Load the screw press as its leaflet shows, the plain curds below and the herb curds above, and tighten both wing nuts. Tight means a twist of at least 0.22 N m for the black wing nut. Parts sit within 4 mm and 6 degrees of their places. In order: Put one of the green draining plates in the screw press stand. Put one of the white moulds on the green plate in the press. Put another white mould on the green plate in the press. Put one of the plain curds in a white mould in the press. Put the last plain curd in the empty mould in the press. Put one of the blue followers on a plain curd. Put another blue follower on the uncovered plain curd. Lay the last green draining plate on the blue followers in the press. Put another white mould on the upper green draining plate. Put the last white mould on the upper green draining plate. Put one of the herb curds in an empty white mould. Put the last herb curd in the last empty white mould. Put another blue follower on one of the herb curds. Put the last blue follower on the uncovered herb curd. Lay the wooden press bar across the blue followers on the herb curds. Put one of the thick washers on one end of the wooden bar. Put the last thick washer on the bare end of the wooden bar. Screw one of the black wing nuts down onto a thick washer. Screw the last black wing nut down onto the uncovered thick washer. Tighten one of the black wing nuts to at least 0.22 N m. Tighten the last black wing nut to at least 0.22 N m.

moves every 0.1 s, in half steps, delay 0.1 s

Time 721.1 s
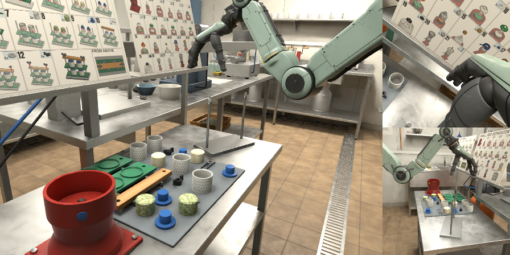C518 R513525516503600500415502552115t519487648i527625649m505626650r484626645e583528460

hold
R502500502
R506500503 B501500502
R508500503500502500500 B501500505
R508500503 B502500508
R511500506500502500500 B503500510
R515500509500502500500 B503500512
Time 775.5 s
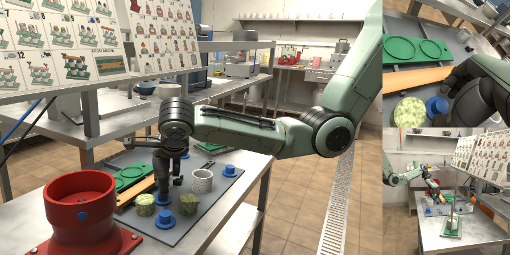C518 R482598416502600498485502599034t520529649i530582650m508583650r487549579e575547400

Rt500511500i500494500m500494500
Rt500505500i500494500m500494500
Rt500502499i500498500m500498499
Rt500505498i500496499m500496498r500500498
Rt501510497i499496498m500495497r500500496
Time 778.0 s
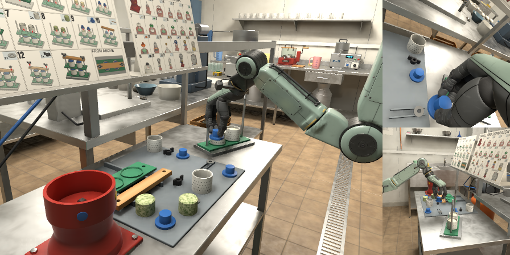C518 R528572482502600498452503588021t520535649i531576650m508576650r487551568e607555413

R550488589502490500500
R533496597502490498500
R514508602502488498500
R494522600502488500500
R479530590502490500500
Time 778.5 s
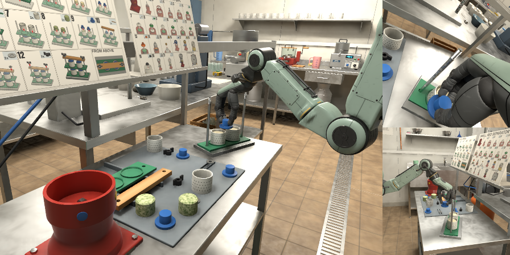C518 R532574509502600498442503582021t520535649i531576650m508576650r487551568e602554424

R475532567
R477530541502498500500
R485518518
hold
hold
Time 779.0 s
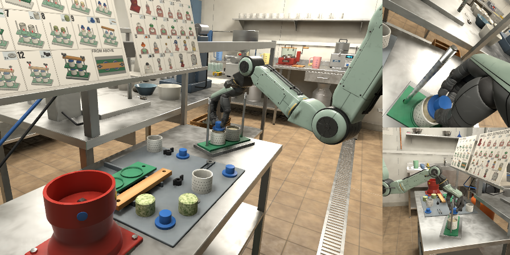C518 R529579517503600499441503581021t520535649i531576650m508576650r487551568e598552431

hold
hold
hold
R500502498500500502500
R500502498497500506500
R500504498
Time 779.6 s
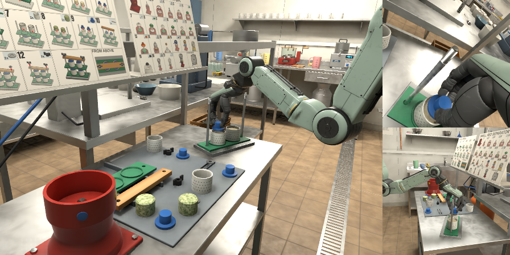C518 R528579517501600498441502581021t520535649i531576650m508576650r487551568e599552430

R500506498498500502500
R500508498
R502510500
R502510500
R500508500
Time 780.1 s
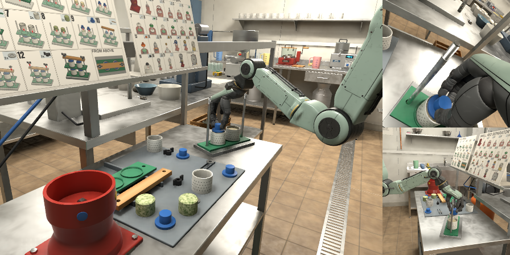C518 R529582517500600497441502581021t520535649i531576650m508576650r487551568e600552430

R498508498
R498508498
R500506500
hold
R500500500
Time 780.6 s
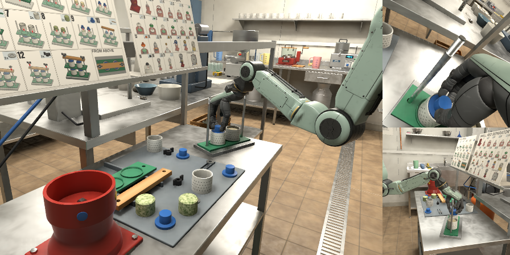C518 R528583516500600497441502581021t520535649i531576650m508576650r487551568e600552429

hold
hold
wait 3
Rt501507498i499496499m500496499
R500500500500498500500t500502500i500499500m500499500
Rt500499500i500501500m500501500
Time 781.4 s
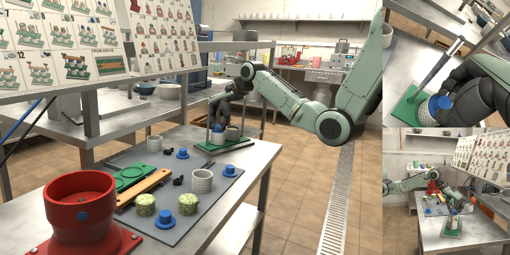C518 R528583516500600497441502580022t520535649i531576650m508576650r487551568e600552429

hold
Ri500501500m500501500
R500496500t500499500i500501500m500501500
R502476498t500496500i500504500m500504500
R505456495t500499500i500502500m500502500r500499502
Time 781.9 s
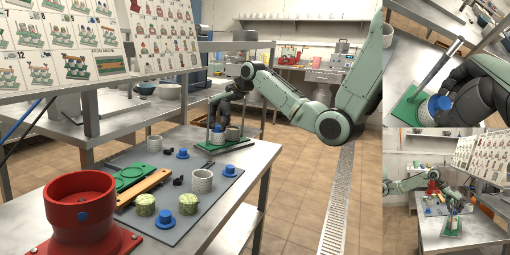C518 R529579516500600497440502580029t520531649i531580650m508580650r487551568e600552430

R512452478500502498500t500497500i500504500m500504500r500499503
R521456457503504496500t500495500i500506500m500506500r500499506
R529468432503504494500t500493500i500508500m500508500r500499507
R528482413503506492500r500499506
R520502404504506490500r500499505
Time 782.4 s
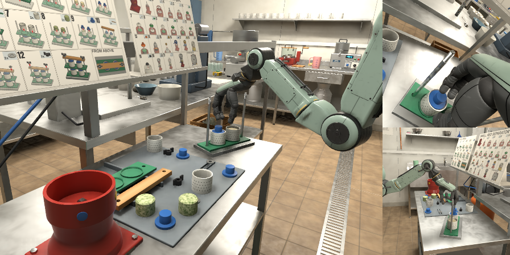C518 R535571502503600500443501582043t520525649i531588650m508588650r487549576e604554421

R508518402504506490500
R498526402504506490500r500499502
R492530403503506492500
R489536405503506492500
R489542409501506492500
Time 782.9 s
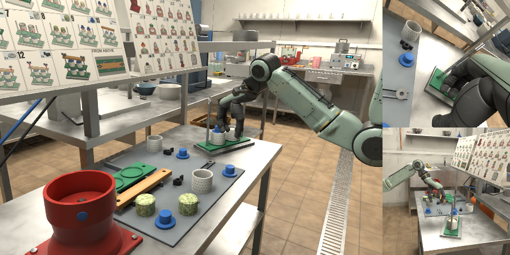C518 R535577475511599505449501586045t520524649i531588651m508588650r487548579e616556407

R490550415501506492500
R492554426503506492500
R494550448
R497540469
R500524486
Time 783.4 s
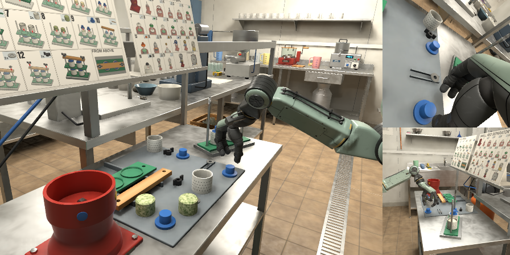C518 R533591458516598507453501588045t520524649i531588650m508588650r487548579e623556405

hold
hold
hold
hold
R500514500
R498528498t500503500i500496500m500497500
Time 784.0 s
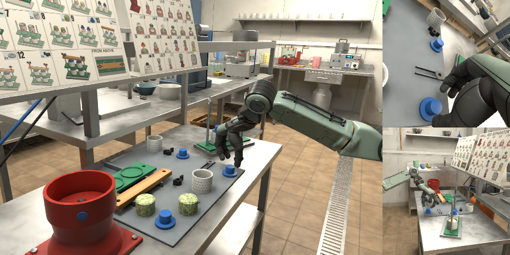C518 R533592458516599506452502588045t520524649i531588650m508588650r487548579e624556405

R498532498t500506500i500493500m500494500
R500528500t500509500i500490500m500491500
R500516500t500511500i500489500m500490500
Rt500511500m500494500
R500500500t500505499i500494499m500494499
